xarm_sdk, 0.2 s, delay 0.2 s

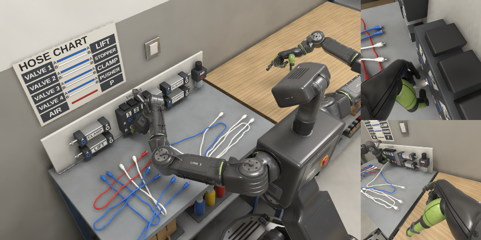R 366 -403 203, -17 65 -74, 97 26 0, 72, tips 15 -12 123, 15 105 124, 6 44 74, -10 40 66, -21 39 59. L 675 218 53, 45 -39 -80, -1 -90 43, 15, tips 17 -26 106, 18 -68 107, 6 -44 72, -10 -41 63, -22 -40 56. Base. Camera -285 782 1147, 55 -46 -70, -67 -74 -4
right.set_servo_cartesian([366.3, -403.3, 203.3, 179.7, -42.0, 105.2])
right.set_gripper_position(635)
right.move_thumb(15.1, -12.3, 123.0)
right.move_index(15.1, 105.4, 123.7)
right.move_middle(6.0, 43.6, 74.3)
right.move_ring(-9.9, 40.3, 66.3)
right.move_little(-21.3, 39.1, 59.4)
left.set_servo_cartesian([675.2, 218.0, 53.1, 151.9, -24.3, 12.0])
left.set_gripper_position(133)
left.move_thumb(16.8, -25.8, 106.1)
left.move_index(17.7, -68.1, 107.4)
left.move_middle(6.4, -43.6, 71.8)
left.move_ring(-9.9, -40.7, 62.6)
left.move_little(-21.8, -39.6, 56.4)
base.move(0.0, 0.0, 0.0)

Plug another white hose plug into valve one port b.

right.set_servo_cartesian([366.2, -403.2, 203.4, 179.7, -42.1, 105.3])
right.move_thumb(14.9, -11.9, 123.1)
right.move_index(15.9, 105.6, 124.2)
right.move_middle(6.6, 43.1, 74.1)
right.move_ring(-9.9, 39.7, 67.0)
right.move_little(-21.2, 38.7, 60.2)
left.set_servo_cartesian([666.8, 220.3, 63.9, 151.9, -24.3, 12.0])
left.set_gripper_position(134)
left.move_thumb(17.1, -26.0, 106.2)
left.move_index(17.5, -67.9, 107.4)
left.move_middle(6.4, -43.6, 73.5)
left.move_ring(-9.9, -40.8, 65.5)
left.move_little(-21.7, -40.0, 57.7)
base.move(0.2, 0.0, 0.0)
